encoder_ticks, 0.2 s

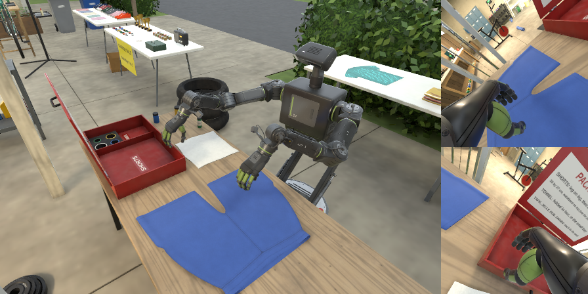R joints 83 25 -43 47 40 -81 19, 709 -313 154, 0 -1 -100, 98 -18 0, 50, tips 15 15 124, 21 79 125, 4 79 125, -12 80 122, -27 82 109. L joints 82 16 -52 64 49 -84 25, 668 108 156, 0 0 -100, -98 18 0, 50, tips 15 -14 124, 21 -79 125, 4 -79 125, -12 -80 122, -28 -82 109. Torso joints 296. Base. Camera 1307 597 890, -57 -58 -58, -71 70 0
2996,2331,1556,2584,2498,1130,2264,50,15,15,124,21,79,125,4,79,125,-12,80,122,-27,82,109,2982,2234,1460,2772,2600,1092,2328,50,15,-14,124,21,-79,125,4,-79,125,-12,-80,122,-28,-82,109,296,0,0,2048

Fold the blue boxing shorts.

2996,2332,1556,2585,2498,1129,2264,50,15,15,125,21,80,126,4,80,126,-12,80,122,-27,82,109,2982,2235,1460,2773,2600,1092,2328,50,15,-15,124,21,-79,125,4,-79,125,-12,-80,122,-27,-81,109,296,42,23,2050
